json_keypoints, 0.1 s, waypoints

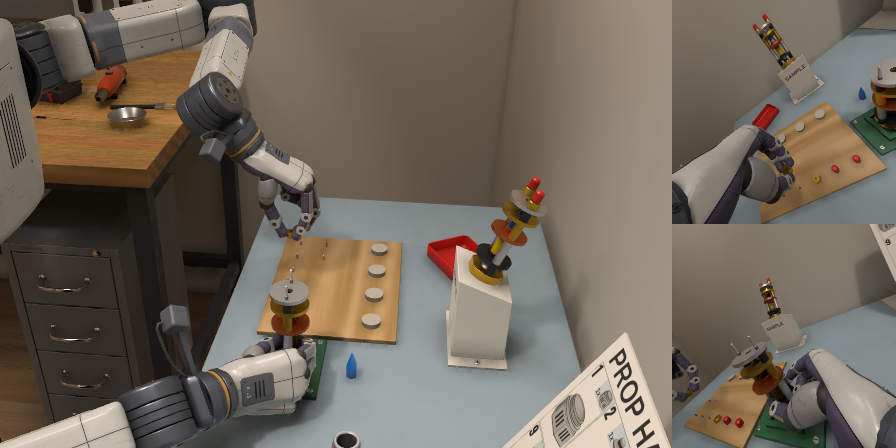R 539 -107 864, 5 93 -36, 99 -1 12, 7, tips 22 31 124, 17 63 125, 6 43 72, -10 40 64, -21 39 58. L 507 92 923, 2 0 -100, -100 -8 -2, 6, tips 14 -36 124, 23 -57 125, 6 -57 125, -10 -43 56, -22 -42 50. Base. Camera 677 -840 1475, -9 86 -50, 99 11 1
{"right": {"points": [532.7, -218.5, 906.9, 525.4, -106.4, 862.5, 552.5, -106.7, 865.8], "thumb": [22.1, 30.9, 123.7], "index": [16.9, 63.0, 125.0], "middle": [5.8, 43.4, 72.1], "ring": [-10.1, 40.0, 64.5], "little": [-21.1, 38.9, 58.2]}, "left": {"points": [504.6, 91.7, 1043.2, 494.5, 90.9, 922.9, 520.1, 93.1, 923.5], "thumb": [14.4, -36.3, 123.7], "index": [23.2, -56.9, 124.8], "middle": [6.0, -57.1, 124.6], "ring": [-10.1, -43.2, 55.8], "little": [-22.0, -41.7, 50.5]}, "base": [0.0, 0.0, 0.000]}

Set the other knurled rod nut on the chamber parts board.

{"right": {"points": [533.4, -217.9, 896.3, 524.9, -106.8, 849.5, 553.0, -107.0, 852.5], "thumb": [14.8, 29.6, 123.9], "index": [15.0, 63.4, 125.1], "middle": [6.7, 43.5, 70.9], "ring": [-10.3, 40.2, 64.3], "little": [-21.0, 39.3, 57.6]}, "left": {"points": [502.5, 117.5, 994.7, 495.1, 117.5, 874.5, 515.1, 117.5, 874.9], "thumb": [14.8, -46.3, 120.8], "index": [22.2, -52.0, 123.0], "middle": [5.7, -52.9, 122.6], "ring": [-10.4, -42.6, 56.0], "little": [-21.2, -40.9, 51.2]}, "base": [-0.4, 0.0, 0.000]}
